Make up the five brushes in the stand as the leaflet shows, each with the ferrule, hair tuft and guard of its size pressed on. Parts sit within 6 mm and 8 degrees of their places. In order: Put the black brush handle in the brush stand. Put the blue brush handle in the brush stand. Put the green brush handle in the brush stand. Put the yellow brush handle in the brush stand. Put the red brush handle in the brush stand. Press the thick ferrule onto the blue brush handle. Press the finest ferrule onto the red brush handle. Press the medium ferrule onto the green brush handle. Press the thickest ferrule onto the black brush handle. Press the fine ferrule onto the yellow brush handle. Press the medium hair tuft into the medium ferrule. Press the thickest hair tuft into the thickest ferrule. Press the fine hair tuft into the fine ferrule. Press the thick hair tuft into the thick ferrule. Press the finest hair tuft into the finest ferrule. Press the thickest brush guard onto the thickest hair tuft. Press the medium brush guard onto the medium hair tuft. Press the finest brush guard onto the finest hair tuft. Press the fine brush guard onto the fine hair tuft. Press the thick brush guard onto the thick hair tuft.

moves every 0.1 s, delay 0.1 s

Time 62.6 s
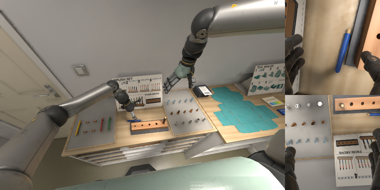C548 R551594349500600500401500486126t500425645i523574647m500574647r477574647e603502298 L484665352532594510525502403100t500560645i523443647m500442647r477442647e408590298 E492548

L494493496505490488500
L494493495505490488500e472510475
L494494495506489489500
L494495496506488490500
L495496496505488490500
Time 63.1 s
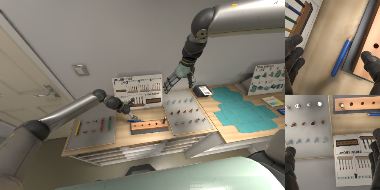C548 R551594349500600500401500486126t500425645i523574647m500574647r477574647e603502298 L482662351547584527544504410100t500560645i523443647m500442647r477442647e392596285 E492548

L496496496505488491500
L497496496504488492500
L497497496504488493500
L497498496503488494500
L498498496502487495500
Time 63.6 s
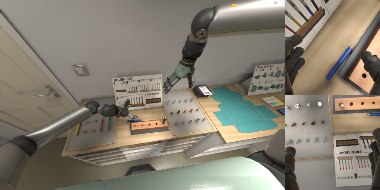C548 R551594349500600500401500486126t500425645i523574647m500574647r477574647e603502298 L480660350550574545564503423100t500560645i523443647m500442647r477442647e384602271 E492548

L499499497502487496500
L501499497501488497500
L501499497499487498500e503505497
L501499497499486499500
L502499498498485499500
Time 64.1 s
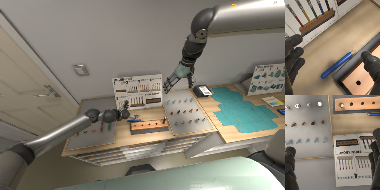C548 R551594349500600500401500486126t500425645i523574647m500574647r477574647e603502298 L479660349542571557581499441100t500560645i523443647m500442647r477442647e384606265 E492548

L502500497497484499500e515519495
L501500498497483499500e521526490
L501500498497482499500e525529488
L502500498497482500500e530530487
L502500497497482500500e533529486
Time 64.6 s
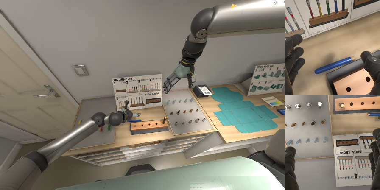C548 R551594349500600500401500486126t500425645i523574647m500574647r477574647e603502298 L480660348525574563595494470100t500560645i523443647m500442647r477442647e392616261 E492548

L501500498496481500500e532524489
L501500498496481500500e528517496
L501500498496483500500
L501500498496484501500
L501500499496484501500
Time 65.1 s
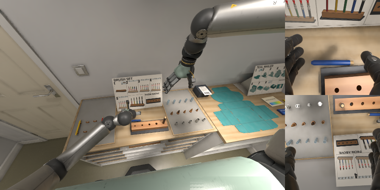C548 R551594349500600500401500486126t500425645i523574647m500574647r477574647e602502298 L480661347504579561600493503100t500560645i523443647m500442647r477442647e408628257 E492548

L501501499496485501500
L501501498496488501500e512500509
L501500497496490501500
L500501497496491502500
L500501498496493503500
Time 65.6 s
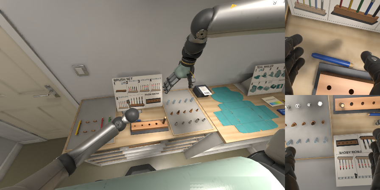C548 R551595349500600500401500486126t500425645i523574647m500574647r477574647e602502298 L480661347488583554596496527100t500560645i523443647m500442647r477442647e415629261 E492548

L500501498495497502500
L501501498494500501500
L502503497492502501500
L503503496490505500500
L503504497488507498500
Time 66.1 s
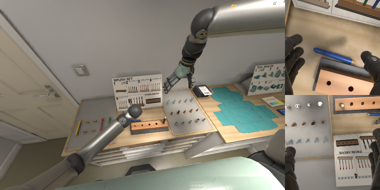C548 R551595349500600500401500486126t500425645i523574647m500574647r477574647e602502298 L481663346485589543596503529100t500560645i523443647m500442647r477442647e424631262 E492548

L504505497486508496500
L503507497486508496500
L502508498486508496500
L502508499486507496500
L501508499488505497500
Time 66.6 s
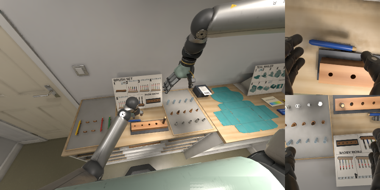C548 R551595349500600500401500486126t500425645i523574647m500574647r477574647e602502298 L483667344496598519599501513100t500560645i523443647m500442647r477442647e444636256 E492548

L500505499493503499500
Le500498506
L499499498500500500500e493499505
hold
L499499499500500500500e494499506
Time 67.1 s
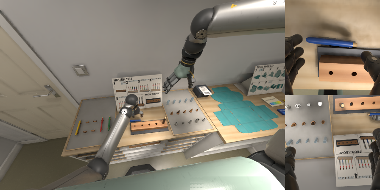C548 R551595349500600500401500486126t500425645i523574647m500574647r477574647e602502298 L484669344499600510600500509100t500560645i523443647m500442647r477442647e450634258 E492548

L499502500497501500500
L498506500495502500500
L500507499495501499500
L500504499496501499500
L499501499
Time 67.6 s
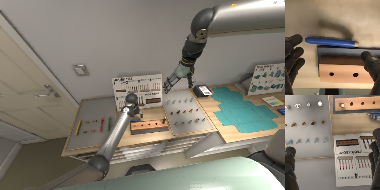C548 R551594349500600500401500486126t500425645i523574647m500574647r477574647e602502298 L484672344500600503600500508100t500560645i523443647m500442647r477442647e450633260 E492548

hold
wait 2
Lt500504500i500494500m500495500r500494500
Lt500497503i500496501m500497501r500496501
Lt500497503i500496501m500497501r500496501
Lt500498502i500496500m500497500r500496500
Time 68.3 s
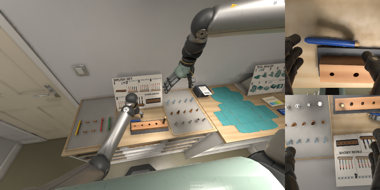C548 R551594349500600500401500486126t500425645i523574647m500574647r477574647e602502298 L483672344500600502600500507105t500561646i523439647m500439647r477438647e451633261 E492548

Lt500502501i500495500m500496500r500495500
Lt500505500i500495500m500495500r500495500
Lt500506500i500495500m500496500r500495500
Lt500506499i500495499m500496500r500494499
Lt500506499i500494498m500495499r500494498
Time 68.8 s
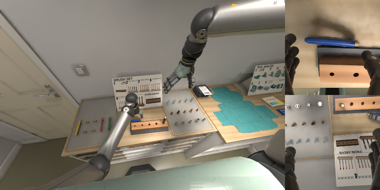C548 R551594349500600500401500486126t500425645i523574647m500574647r477574647e602502298 L483672344500600502600500507112t500563648i523432647m500433647r477431647e451633261 E492548

Lt500507498i500494498m500495499r500494498
Lt500507498m500495499r500494498
Lt500507498i500497499m500496499
Lt500507498i500497499m500496499
Lt500507498m500496499
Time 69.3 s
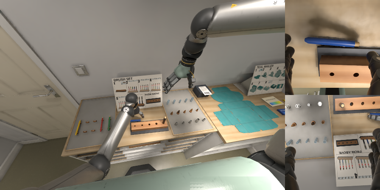C548 R551594349500600500401500486126t500425645i523574647m500574647r477574647e602502298 L483672344500600502600500507126t500572646i523425645m500426646r477422645e451633261 E492548

Lt500506498i500498500
hold
hold
hold
hold
Le496498505
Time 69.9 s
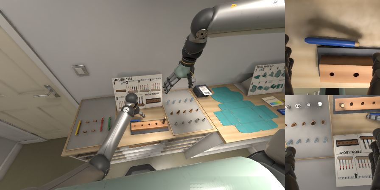C548 R551594349500600500401500486126t500425645i523574647m500574647r477574647e602502298 L483672344500600502600500507126t500580643i523422645m500422645r477422645e451633261 E492548

hold
L499500499
L499501498
L499503498
L500504499
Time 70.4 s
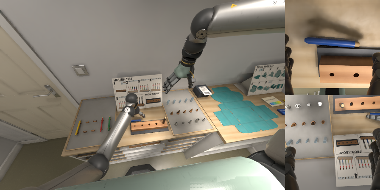C548 R551594349500600500401500486126t500425645i523574647m500574647r477574647e602502298 L483672344500600502600500507126t500580643i523422645m500422645r477422645e450633261 E492548

L500505499499500500500
L499505499
L499505499
L499505499
L499505499500501500500
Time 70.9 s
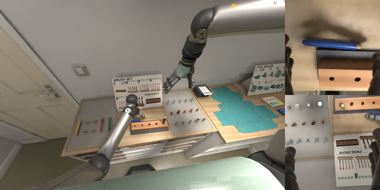C548 R551594349500600500401500486126t500425645i523574647m500574647r477574647e602502298 L484676344500600501600500507126t500580643i523422645m500422645r477422645e451633261 E492548

L499505499
L500505499
L500505499
L499505499
L499505499
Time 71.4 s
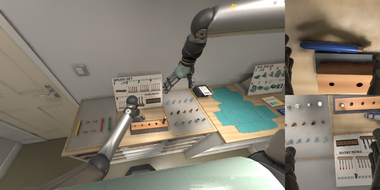C548 R551594349500600500401500486126t500425645i523574647m500574647r477574647e602502298 L484679344500600501600500506126t500580643i523422645m500422645r477422645e451633261 E492548

L499505499
L499505499
L500505499
L500504498
L499504499
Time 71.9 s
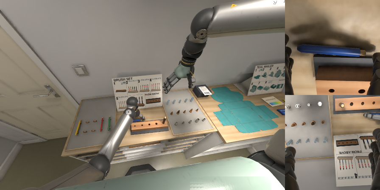C548 R551594349500600500401500486126t500425645i523574647m500574647r477574647e602502298 L484682344500600501600500506126t500580643i523422645m500422645r477422645e451633260 E492548

L499505499
L499505499
L499503499
L499501499
hold
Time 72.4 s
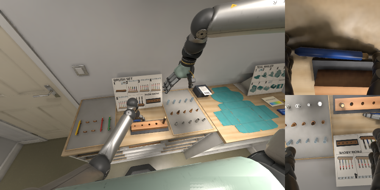C548 R551594349500600500401500486126t500425645i523574647m500574647r477574647e602502298 L484685344500600501600500506126t500580643i523422645m500422645r477422645e452633260 E492548

hold
Lt500494502i500506502m500506502r500506502
Lt500491502i500509502m500509502r500509502
Li500508501
Lt500494501i500505500m500506500r500506500
Lt500500501i500504500m500499500r500505500
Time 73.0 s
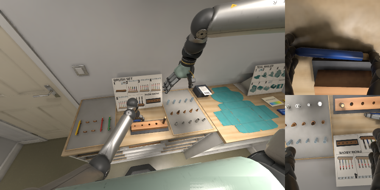C548 R551594349500600500401500486126t500425645i523574647m500574647r477574647e602502298 L484685344500600501600500506125t500572645i523431647m500429647r477431647e452633260 E492548

Lt500501500i500505500r500505500
Lm500500501r500505500
Li500504500r500505500
Li500504500r500504500
Li500504500r500504500
Li500504500r500504500
Li500504500r500505500
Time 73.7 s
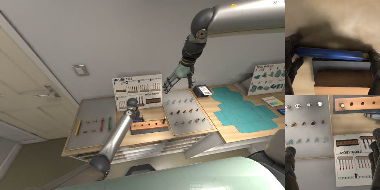C548 R551594349500600500401500486126t500425645i523574647m500574647r477574647e602502298 L484685344500600501600500506126t500573645i523440647m500429647r477441647e452633260 E492548

Li500504500r500505500
Li500504500r500505500
Li500504500r500505500
Li500504500r500505500
Li500505500r500505500
